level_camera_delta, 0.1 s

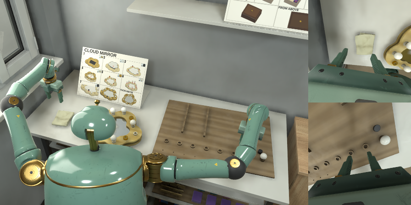R 474 1067 955, -1 100 0, 90 1 -44, 45. L -518 1023 1227, 1 100 0, 92 0 -40, 70. Base. Camera 1163, 1 65 76, 100 -2 0

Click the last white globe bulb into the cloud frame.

R551502485500500498505 L500499500 B500500500
